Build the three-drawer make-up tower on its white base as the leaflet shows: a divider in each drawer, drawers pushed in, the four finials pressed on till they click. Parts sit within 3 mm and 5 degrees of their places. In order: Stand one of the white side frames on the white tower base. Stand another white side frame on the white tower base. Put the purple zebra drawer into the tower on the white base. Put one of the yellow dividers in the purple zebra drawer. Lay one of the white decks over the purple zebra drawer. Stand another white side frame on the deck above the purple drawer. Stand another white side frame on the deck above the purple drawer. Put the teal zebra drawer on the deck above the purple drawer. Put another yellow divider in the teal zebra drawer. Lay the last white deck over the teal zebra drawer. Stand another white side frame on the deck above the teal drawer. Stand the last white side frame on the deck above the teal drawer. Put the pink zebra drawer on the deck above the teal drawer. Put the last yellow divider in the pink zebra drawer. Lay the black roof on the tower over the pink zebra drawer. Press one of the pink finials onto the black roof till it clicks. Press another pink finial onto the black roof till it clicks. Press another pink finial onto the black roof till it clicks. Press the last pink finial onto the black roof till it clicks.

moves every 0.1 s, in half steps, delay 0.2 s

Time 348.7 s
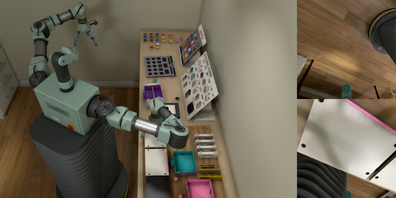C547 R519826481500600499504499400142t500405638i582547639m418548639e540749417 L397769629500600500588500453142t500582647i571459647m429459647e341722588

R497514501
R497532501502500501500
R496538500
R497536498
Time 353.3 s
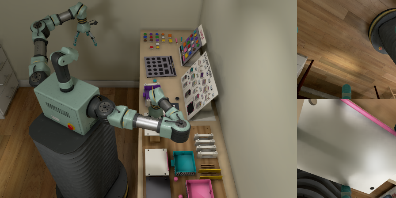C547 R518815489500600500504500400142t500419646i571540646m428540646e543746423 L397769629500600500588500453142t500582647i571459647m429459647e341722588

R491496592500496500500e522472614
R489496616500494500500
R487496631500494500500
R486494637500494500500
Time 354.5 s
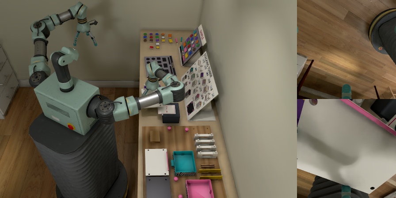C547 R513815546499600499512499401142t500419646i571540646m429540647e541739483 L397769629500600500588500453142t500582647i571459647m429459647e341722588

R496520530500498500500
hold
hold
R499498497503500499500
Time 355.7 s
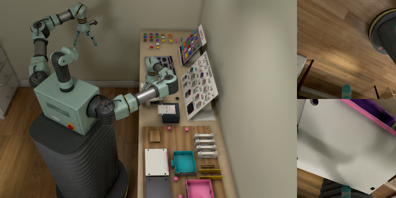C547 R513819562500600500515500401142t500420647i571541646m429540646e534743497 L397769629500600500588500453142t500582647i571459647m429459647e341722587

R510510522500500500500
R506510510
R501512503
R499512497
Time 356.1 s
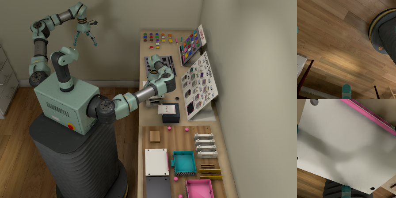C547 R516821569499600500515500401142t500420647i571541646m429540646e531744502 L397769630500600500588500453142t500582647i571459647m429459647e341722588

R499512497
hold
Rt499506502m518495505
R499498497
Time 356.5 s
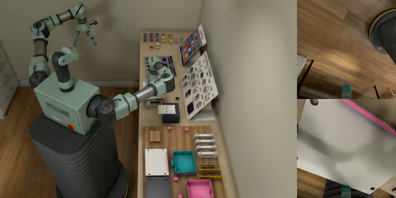C547 R516824569499600499515500401142t500420647i571541646m429540646e531746502 L397769629500600500588500453142t500582647i571459647m429459647e341722587

hold
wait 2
Rt499506501i483495505
R500498496
hold
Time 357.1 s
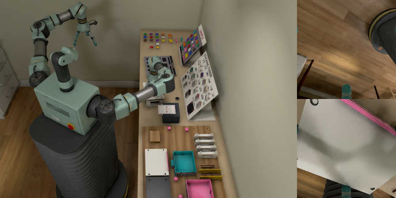C547 R516824569499600500515500401142t500420647i571541646m429541646e530747502 L397769629500600500588500453142t500582647i571459647m429459647e341722587

hold
R500496496
hold
Rt499505502i484494505m518496505
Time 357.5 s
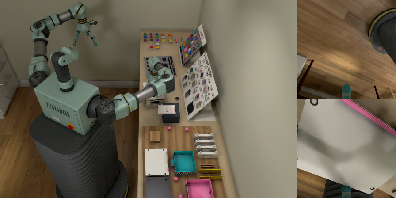C547 R516825569499600500515500401142t500420646i571541646m429541646e531747502 L397769629500600500588500453142t500582647i571459647m429459647e341722587

Rt499505502
Rt499505502
R498502499t499506502m518495505
R498506499t499506502
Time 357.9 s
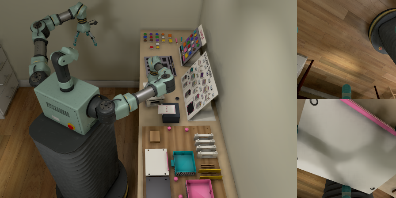C547 R516825569499600500515500401142t500420646i571541646m429541646e531747502 L397769629500600500588500453142t500582647i571459647m429459647e341722587

R498512499t499506502
R499512497t499505502
Rt499505502
Rt499505502
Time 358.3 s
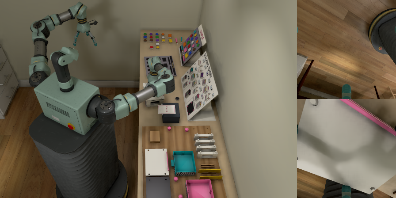C547 R516826569499600500515500401142t500420647i571541646m429541646e530747502 L397769630500600500588500453142t500582647i571459647m429459647e341722587

R499500497t499506502
Rt499506501m519495505
Rt499506501i483495505
Rt499504501i488496504m514496504
Rt500501501i496499502m505499502
R499498497t500499501i501500500m499500500
R499496497t500498500i501501500m498501499
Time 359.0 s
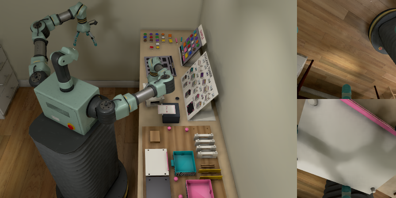C547 R516827569499600500515500401142t500419646i572541646m428541646e530748503 L397769629500600500588500453142t500582647i571459647m429459647e341722588

Rt500497499i502501499m497502498
R499490497t500496497i503502498m497502497
R500482496t500491494i507505494m493505494
R502468497t500492495i506504495m495504496
R503456495i504503497
R505440491
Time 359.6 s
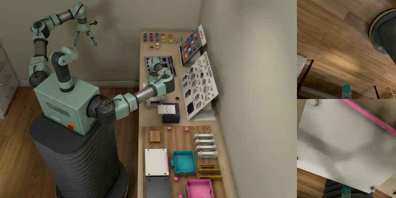C547 R516826569499600500515500401142t500413644i576543644m424543643e531747502 L397769630500600500588500453142t500582647i571459647m429459647e341722587

R511430485
R517438475
R522454469
R519476474
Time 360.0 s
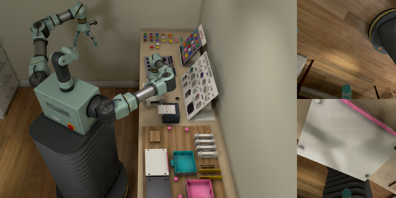C547 R517817568499600500515500401142t500408640i580546640m421546641e532742500 L397769630500600500588500453142t500582647i571459647m429459647e341722587

R511488485
hold
hold
hold
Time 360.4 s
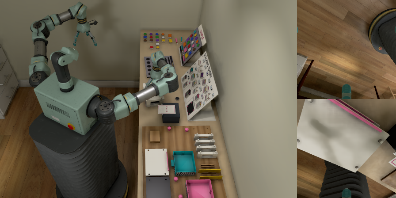C547 R521811564499600500515500401142t500408640i580546640m421546641e534738496 L397769629500600500588500453142t500582647i571459647m429459647e341722587

R516498477t500505503i496497503m503498502
R533500454502502501500t500513506i489494506m510494506
R559502425i489494506
R573504408504504500500t500509504i490494504m509495504
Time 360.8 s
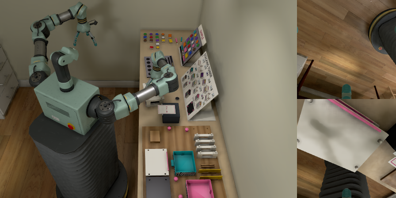C547 R521811564499600499515500401142t500409641i580546641m421546641e534738495 L397769630500600500588500453142t500582647i571459647m429459647e341722588

R582504397i492495502m508495502
R584504394503504499500t500503501i489493501m512493501
R587502393503504499500t500504500i490494500m511494500
R587502393t500506500i491495500m509494500
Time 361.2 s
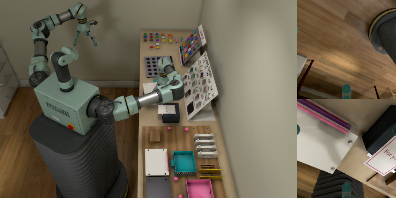C547 R533812550499600502513502401141t500421647i567539647m432539647e542739479 L397769629500600500588500453142t500582647i571459647m429459647e341722587

R587502393502504501500t500510499i491495499m509495499e514502395
R585504392502504501500t500509500i491495500m510494500
R585502392503504499500t500509500i490495500m510494500
R585502392503504499500t500508500i489494500m511494500
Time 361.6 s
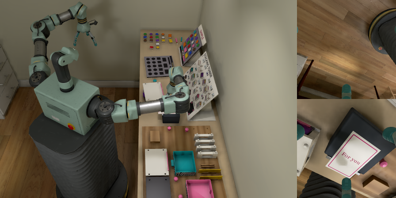C547 R549813531499600503511503401117t500428647i555532647m445532647e546740459 L397769629500600500588500453142t500582647i571459647m429459647e341722588

R584502394503504499500t500509500i490494500m510494500
R586502395503504499500t500509500i490494500m510494500
R586504395503504499500t500509500i490494500m510494500
R587504393503504499500t500509500i490494500m510494500
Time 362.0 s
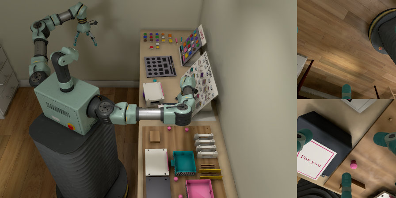C547 R564814512499600505508505400091t500440647i543525647m457525647e546742442 L397769629500600500588500453142t500582647i571459647m429459647e341722588

R585502392503504499500t500509500i489494500m511494500
R584502394503504499500t500511500i489494500m511494500
R578506400503504499500t500512500i495497500m505497500
R570514411t500512500i495497500m505497500
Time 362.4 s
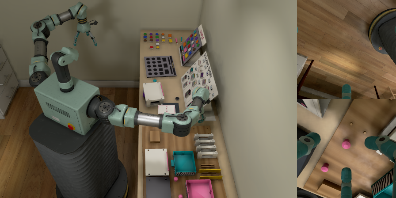C547 R580815494499600507506508400066t500451647i532518647m469518647e544744429 L397769629500600500588500453142t500582647i571459647m429459647e341722588

R551526435501502498500t500513500
R530536460t500504499i498499499
R513528482t500504499i493496498m507496498
Rt500504500i499499500m501500500
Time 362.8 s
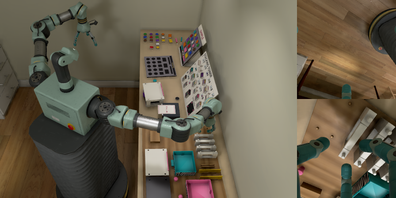C547 R593818478499600509504509400045t500465647i525514647m476514647e543746424 L397769629500600500588500453142t500582647i571459647m429459647e341722588

Rt500504499i497498499m503498498
Rt500508498i493496497m506496497
Rt500501500i501500500m499500500
Rt500501501i503502502m496502502
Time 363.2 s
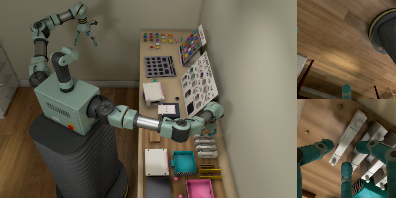C547 R595822476499600509504509400036t500471646i522512646m479512646e543747425 L397769629500600500588500453142t500582647i571459647m429459647e341722588

hold
R496496500i503502501
R495496501
hold
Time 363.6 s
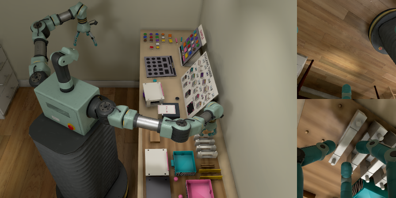C547 R595822476500600509504509400036t500473646i522513647m478512646e543747424 L397769629500600500588500453142t500582647i571459647m429459647e341722588

hold
hold
R497512501
R497526501500502500500
R497534498
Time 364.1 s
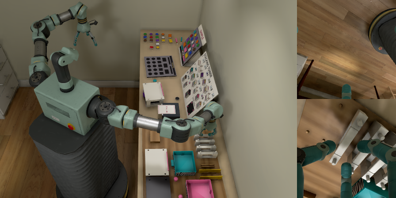C547 R595822476500600509504509400037t500473647i523513647m477513647e543747424 L397769629500600500588500453142t500582647i571459647m429459647e341722588

R497530498
R497526498e505502515
R497524498e506502517
R498514499e505498515
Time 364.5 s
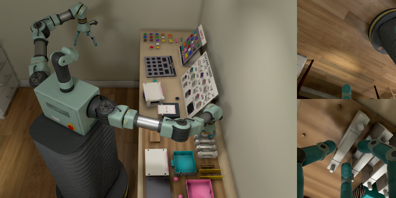C547 R595827476500600509503509400037t500473647i523513647m477513647e544749426 L397769629500600500588500453142t500582647i571459647m429459647e341722588

hold
R497498501
hold
hold
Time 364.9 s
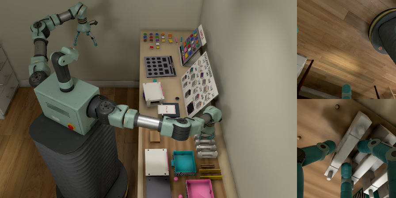C547 R595831476500600509503509400037t500473647i523513647m477513647e544748427 L397769629500600500588500453142t500582647i571459647m429459647e341722588

Rt500505500i496498500m505498500
hold
Rt500505500i496498500m505497500
Rt500505500i496497500m505497500
Rt500505500i496497500m505497500
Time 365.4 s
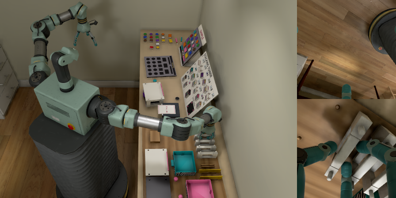C547 R595831476500600509503509400031t500477647i521512647m480512647e544748427 L397769629500600500588500453142t500582647i571459647m429459647e341722588

Rt500505500i496497500m505497500
R498490499t500499500i495497500m500499500
R498480499t500499499
R498466499i494496499m499500499
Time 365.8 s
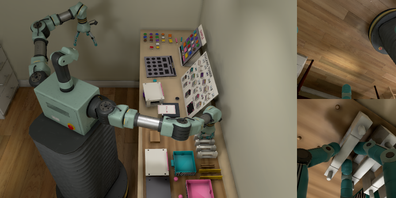C547 R595831476500600509503509400023t500481647i517510647m484510648e544748427 L397769629500600500588500453142t500582647i571459647m429459647e341722588

R496450500t500510497i492495496m510494495
R496432500t500522491i478487485m525486485
R496412500t500531482i468481472m535479472
R494404503t500533479i469478470m531479472
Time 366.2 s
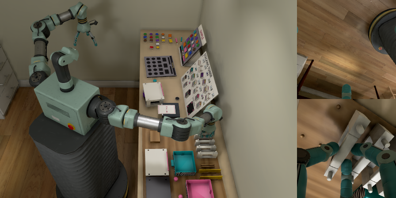C547 R595827476500600509503509400020t500479647i513508647m485509647e544747426 L397769629500600500588500453142t500582647i571459647m429459647e341722588

R486412513i473480473m528480473
R477434524i473481474m527480474
R470460531
R472478528
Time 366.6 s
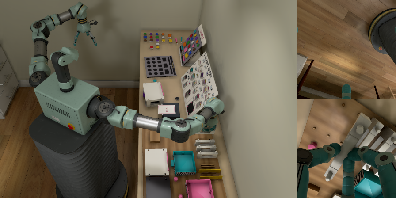C547 R594812477500600509503509400008t500482647i506507643m495507642e543745423 L397769629500600500588500453142t500582647i571459647m429459647e341722588

R481490517
hold
hold
hold
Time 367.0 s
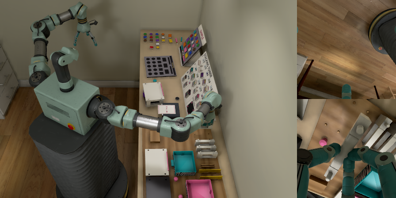C547 R590807482500600509503509400008t500482647i506507643m495507642e543744423 L397769629500600500588500453142t500582647i571459647m429459647e341722588

R482496520
R464496542500498500500
R445494572
R430494589503496499500
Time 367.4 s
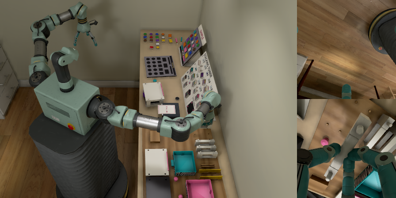C547 R589807483500600509503509400008t500482647i506507643m495507642e543744424 L397769629500600500588500453142t500582647i571459647m429459647e341722588

R422494600
R417494605504498500500e511484557
R416494606504498500500e511478566
R418494607504498500500e510480575
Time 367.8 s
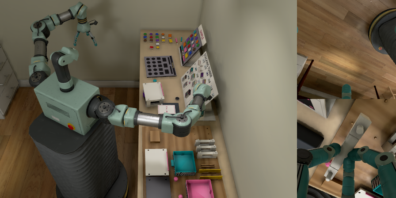C547 R577807499500600510505510401008t500482647i506507643m495507642e544743429 L397769629500600500588500453142t500582647i571459647m429459647e341722588

R419494606504496500500
R419494606
R417494605504496500500
R416494606
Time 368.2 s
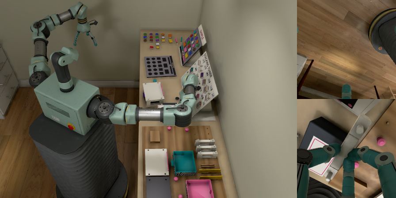C547 R563806518500599512507512401008t500482647i506507643m495507642e546739441 L397769629500600500588500453142t500582647i571459647m429459647e341722588

R416494606504498500500
R418494607504498500500
R419496606504496500500t500533478i474481475m526479475
R419496606
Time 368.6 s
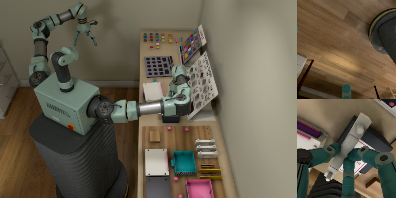C547 R548806537499599514508514401008t500482647i506507643m495507642e546738457 L397769629500600500588500453142t500582647i571459647m429459647e341722588

R417496605504496500500
R419494606
R419494606504498500500
R420494604504498500500
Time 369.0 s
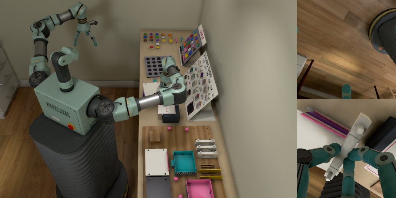C547 R534806556499599515510516402008t500482646i506507643m495507643e543737475 L397769629500600500588500453142t500582647i571459647m429459647e341722588

R422496600
R426500593503496499500
R441506575
R459516552503498499500
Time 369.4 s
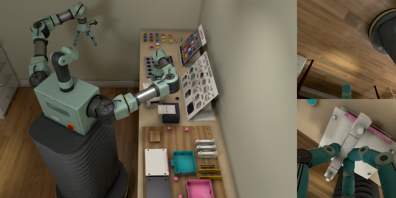C547 R520805575499599517511517402008t500482646i506507643m495507643e535738494 L397769630500600500588500453142t500582647i571459647m429459647e341722588

R479514525
hold
R498498499
hold
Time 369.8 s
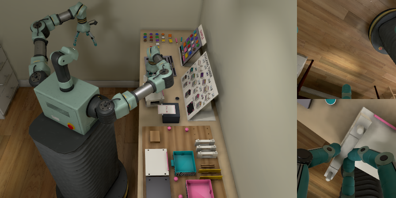C547 R513808584499598518513518402008t500482646i506507643m495507643e528740505 L397769630500600500588500453142t500582647i571459647m429459647e341722588

hold
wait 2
R502498497
R503498495
hold
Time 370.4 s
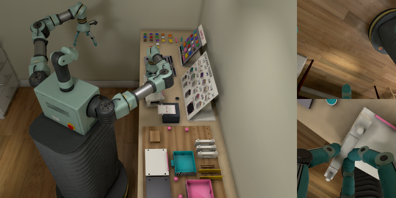C547 R513808585499598518513518402008t500482646i506507643m495507643e528740505 L397769630500600500588500453142t500582647i571459647m429459647e341722587

hold
hold
R499508497
R501518498
R502522497498500499500
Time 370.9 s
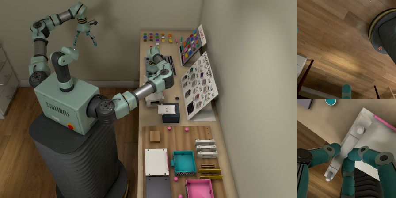C547 R514808584499598518513518402008t500482646i506507643m495507643e529740505 L397769629500600500588500453142t500582647i571459647m429459647e341722588

R500520496
R499516497
R499514497
R499512497
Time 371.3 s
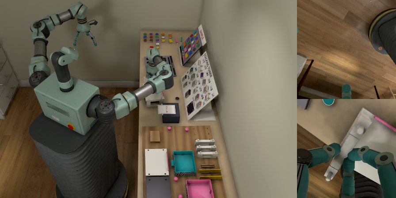C547 R514812584499598517513517402008t500482646i506507643m495507643e528742505 L397769630500600500588500453142t500582647i571459647m429459647e341722588

R499512497
R499508497
hold
hold
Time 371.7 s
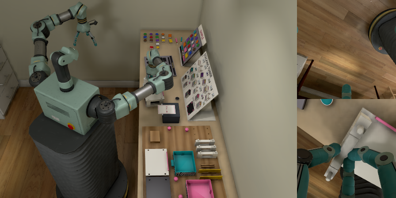C547 R514814584499598517513517402008t500482646i506507643m495507643e528744505 L397769629500600500588500453142t500582647i571459647m429459647e341722588

Rt500526484i480485483m521484482
Rt500509496i492494495m507494495
R499496497t500499500i501500500m499500500
R499494497t500498500i501501500m498501500
R499488497t500497500i502501500m498501500
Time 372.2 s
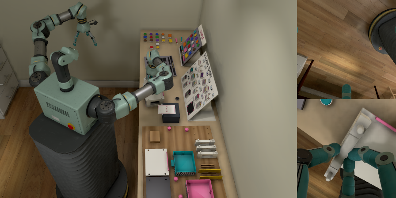C547 R514815584499598517513517402009t500481647i506508643m495508643e528744505 L397769629500600500588500453142t500582647i571459647m429459647e341722588

R499480497t500497499i503502500m497502500
R500464496t500492499i511504502m488504502
R501448494t500494500i513504503m487504503
R509436484t500497500i512503503m488503503
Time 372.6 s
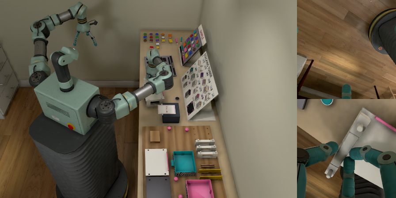C547 R514813584499599517513517402016t500477647i509509643m492510643e528743505 L397769630500600500588500453142t500582647i571459647m429459647e341722588

R517436470m493502502
R535454446i504501501m496501501
R551478423500502500500
R566500402497502501500m498500500
